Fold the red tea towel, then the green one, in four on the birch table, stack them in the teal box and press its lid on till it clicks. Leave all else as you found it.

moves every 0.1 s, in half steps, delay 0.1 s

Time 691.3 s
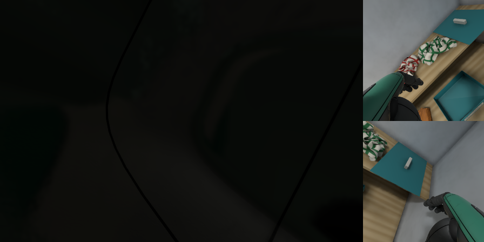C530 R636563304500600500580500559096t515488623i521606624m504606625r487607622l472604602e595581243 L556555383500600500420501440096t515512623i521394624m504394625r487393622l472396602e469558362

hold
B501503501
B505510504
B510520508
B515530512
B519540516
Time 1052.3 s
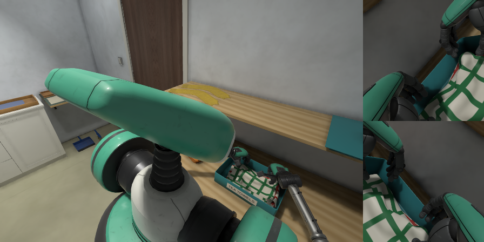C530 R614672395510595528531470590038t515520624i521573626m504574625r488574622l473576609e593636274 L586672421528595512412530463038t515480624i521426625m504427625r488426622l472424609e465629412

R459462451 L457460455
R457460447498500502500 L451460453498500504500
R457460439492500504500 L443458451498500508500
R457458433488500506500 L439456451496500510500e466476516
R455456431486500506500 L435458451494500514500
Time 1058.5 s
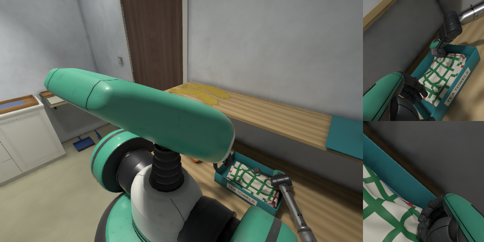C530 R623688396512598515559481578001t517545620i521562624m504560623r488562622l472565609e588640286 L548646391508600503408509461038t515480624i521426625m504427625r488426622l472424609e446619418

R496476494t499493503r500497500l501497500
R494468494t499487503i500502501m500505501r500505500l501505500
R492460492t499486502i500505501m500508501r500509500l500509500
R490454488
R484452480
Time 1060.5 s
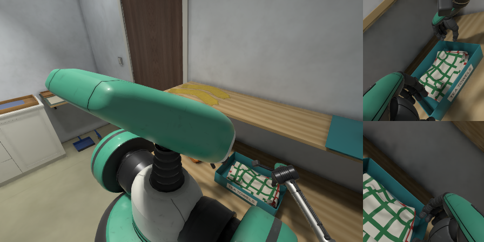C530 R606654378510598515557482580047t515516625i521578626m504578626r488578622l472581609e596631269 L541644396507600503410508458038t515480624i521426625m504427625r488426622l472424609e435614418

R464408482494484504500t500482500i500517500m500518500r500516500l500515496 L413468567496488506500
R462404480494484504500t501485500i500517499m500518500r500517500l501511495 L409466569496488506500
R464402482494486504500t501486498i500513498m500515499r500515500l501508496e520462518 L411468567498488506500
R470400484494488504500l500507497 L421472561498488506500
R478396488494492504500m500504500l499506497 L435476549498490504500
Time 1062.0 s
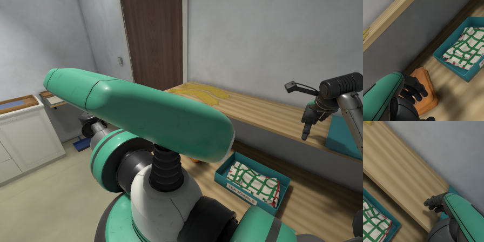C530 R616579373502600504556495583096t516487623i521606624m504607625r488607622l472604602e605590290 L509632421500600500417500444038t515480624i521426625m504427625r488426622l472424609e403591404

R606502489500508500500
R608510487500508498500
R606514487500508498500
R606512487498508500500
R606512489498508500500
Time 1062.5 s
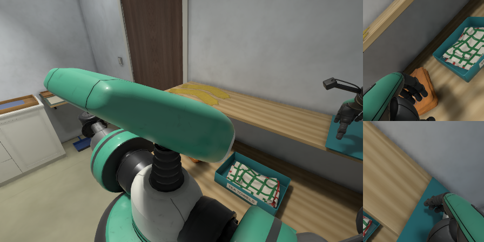C530 R644581370501600503562497578096t516487623i521606624m504607625r488607622l472604602e605587291 L509632421500600500417500444038t515480624i521426625m504427625r488426622l472424609e403591404

R606512489500506498500
R596510491500506498500
R580508493500506498500
R558508495
R538506496500502496500
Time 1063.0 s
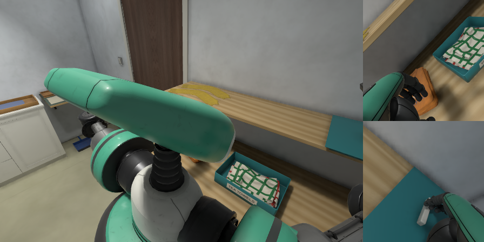C530 R669583367500600501566499575096t516487623i521606624m504607625r488607622l472604602e602578299 L509632421500600500417500444038t515480624i521426625m504427625r488426622l472424609e403591404

R518502498
R506500500500502498500
hold
hold
hold
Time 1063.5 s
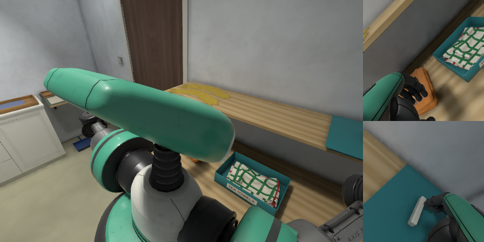C530 R672584367501600501567498574096t516487623i521606624m504607625r488607622l472604602e601577300 L509632421500600500417500444038t515480624i521426625m504427625r488426622l472424609e403591404

B501500500
B507500500
B516501500
B524503499
B528503499
B527503499
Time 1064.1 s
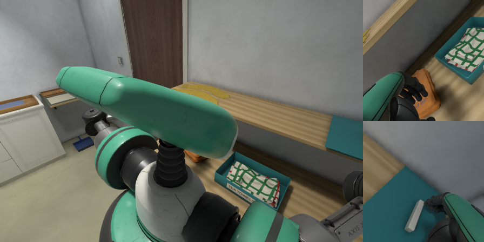C530 R677584372502600502567498574096t516487623i521606624m504607625r488607622l472604602e607577307 L513632426500600500417500444038t515480624i521426625m504427625r488426622l472424609e409591412

B521502500
B512501500
hold
hold
hold
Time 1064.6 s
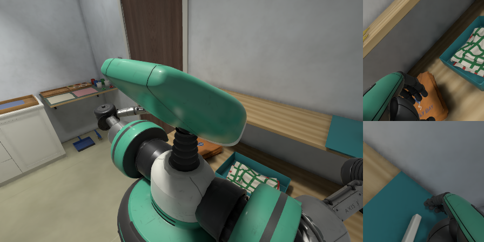C530 R682584378501600501567498574096t516487623i521606624m504607625r488607622l472604602e610577312 L518632433500600500417500445038t515480624i521426625m504427625r488426622l472424609e412591417

hold
hold
hold
hold
hold
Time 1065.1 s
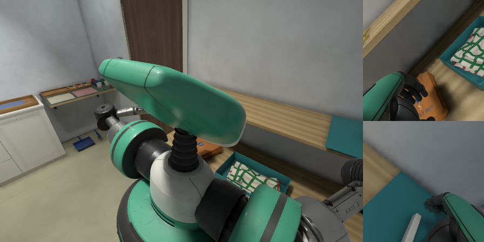C530 R682584379501600501567498574096t516487623i521606624m504607625r488607622l472604602e610577312 L518633433500600500417500445038t515480624i521426625m504427625r488426622l472424609e412591417

hold
hold
hold
hold
hold
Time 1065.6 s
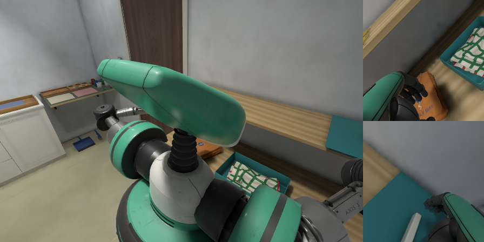C530 R682584379501600501567498574096t516487623i521606624m504607625r488607622l472604602e610577312 L518633433500600500417500445038t515480624i521426625m504427625r488426622l472424609e412591417

hold
hold
R500500500
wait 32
R500504500
R500508500
R500514500
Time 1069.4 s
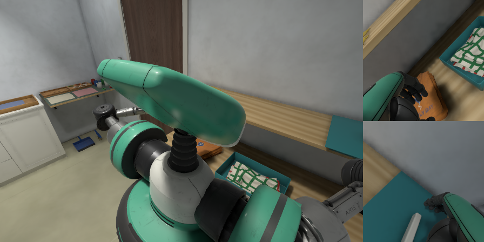C530 R682585379501600501567498574096t516487623i521606624m504607625r488607622l472604602e611578312 L518632433500600500417500445038t515480624i521426625m504427625r488426622l472424609e412591417

R500520500
R500522500
R500522500
R500522498
R500522498
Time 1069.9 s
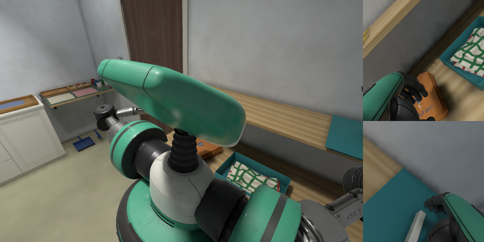C530 R682590379501600501567498574096t516487623i521606624m504607625r488607622l472604602e612583309 L518632433500600500417500445038t515480624i521426625m504427625r488426622l472424609e412591417

R500518500
R500516500
R500510500
R498506500
R498504500
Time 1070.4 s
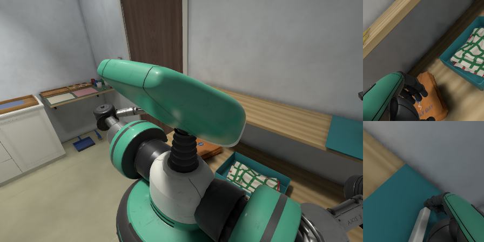C530 R682594379502600501567498574096t516487623i521606624m504607625r488607622l472604602e613586308 L518632433500600500417500445038t515480624i521426625m504427625r488426622l472424609e412591417

hold
hold
R500498500
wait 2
Rt499510501i500491501m500495500r500495500l500497502
hold
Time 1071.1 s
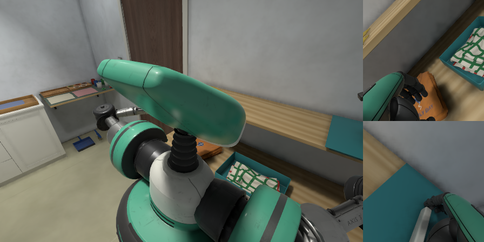C530 R682595379501600501567498574096t515490623i521604625m504606625r488606622l472604603e613586308 L518632433500600500417500445038t515480624i521426625m504427625r488426622l472424609e412591417

Rt500509501i500492501m500494500l500497502
Rt500502500i500499500m500495500r500496499l500496502
Rm500494500
Rm500495500r500496500l500497501
Rt500506501i500496501m500499500r500493500l500497501
Rt500519502i500490502m500496501l500496502
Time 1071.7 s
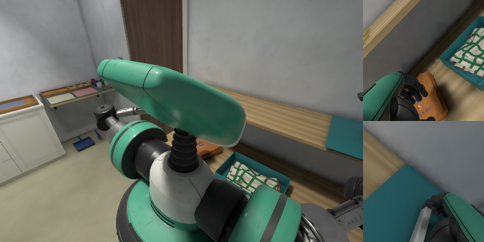C530 R682595379501600501567498574088t515495624i521599625m504598625r488598621l472597606e613586308 L518632433500600500417500445038t515480624i521426625m504427625r488426622l472424609e412591417

Rt501532501i500484502m500493501
Rt501537498i499480501m500490500
Rm500489500
Rt501534498i499479502
hold
hold
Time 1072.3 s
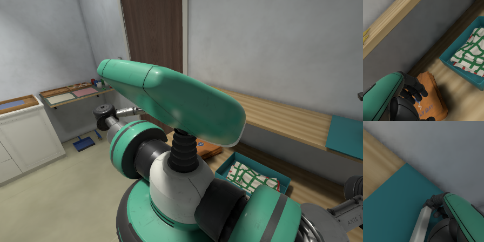C530 R682595379501600501567498574084t515500625i521599625m504598625r488593621l472594608e613586308 L518632433500600500417500445038t515480624i521426625m504427625r488426622l472424609e412591417

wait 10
R500494498
R498486498
R496474498
R492466496
R482462490500498500500
R468464486500494500500
